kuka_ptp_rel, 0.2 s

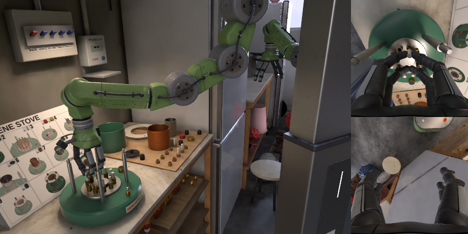R joints 14 -20 87 51 107 163 3, 466 -294 271, 0 0 -100, 0 100 0, 126, tips 18 -74 147, 18 74 147, -18 74 147, -18 -74 147. L joints 79 16 36 46 138 122 -92, 181 696 123, 0 0 -100, 88 48 0, 4, tips 18 10 147, 18 -11 147, -18 -6 146, -18 6 146. Torso joints 797. Base. Camera -591 726 542, 87 -37 -33, -41 -91 -4

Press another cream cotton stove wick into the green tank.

L: PTP_REL {A1 0.19, A2 -0.07, A3 -0.26, A4 0.05, A5 0.25, A6 -0.43, A7 0.07}
L: GRIP(0.0)
